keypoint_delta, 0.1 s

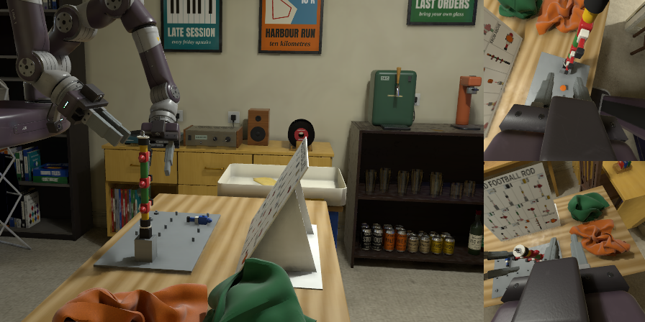R -249 150 981, 77 61 -17, -22 0 -98, 26. L -205 257 1162, 0 76 -65, -100 0 1, 41. Base. Camera 466, 0 20 98, 100 -2 0

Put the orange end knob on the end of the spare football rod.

R500500501500500499500500499 L497548513508502499508501504 B500500500
